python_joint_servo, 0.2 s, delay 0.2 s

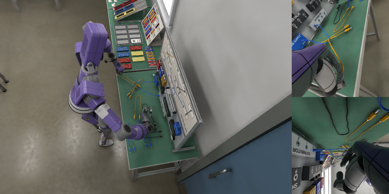R joints 69 54 -107 75 17 56 -107, 457 -151 146, 52 76 39, -32 60 -73, 6, tips 18 32 106, 18 62 107, 6 44 74, -10 41 66. L joints 104 92 -147 118 92 -11 -44, 239 308 44, 0 1 -100, -62 78 1, 0, tips 18 -39 107, 19 -51 108, 7 -45 62, -10 -43 56. Torso joints 526. Base. Camera 153 -886 1576, 17 50 -85, 98 -19 8
right.servo_j([1.207, 0.937, -1.871, 1.311, 0.293, 0.980, -1.868])
right.gripper.move(0.006)
right.move_thumb(0.018, 0.032, 0.106)
right.move_index(0.018, 0.062, 0.107)
right.move_middle(0.006, 0.044, 0.074)
right.move_ring(-0.010, 0.041, 0.066)
left.servo_j([1.816, 1.598, -2.569, 2.066, 1.610, -0.188, -0.762])
left.gripper.move(0.000)
left.move_thumb(0.018, -0.039, 0.107)
left.move_index(0.019, -0.051, 0.108)
left.move_middle(0.007, -0.045, 0.062)
left.move_ring(-0.010, -0.043, 0.056)
torso.move(0.526)
base.move(0.000, 0.000, 0.000)

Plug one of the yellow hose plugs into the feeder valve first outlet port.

right.servo_j([1.205, 0.932, -1.878, 1.304, 0.299, 0.984, -1.872])
right.gripper.move(0.007)
right.move_thumb(0.017, 0.031, 0.107)
right.move_index(0.018, 0.063, 0.108)
right.move_middle(0.006, 0.044, 0.075)
left.servo_j([1.741, 1.724, -2.421, 1.976, 2.099, -0.389, -1.382])
left.move_thumb(0.021, -0.059, 0.093)
left.move_index(0.024, -0.033, 0.094)
left.move_middle(0.007, -0.045, 0.063)
torso.move(0.527)
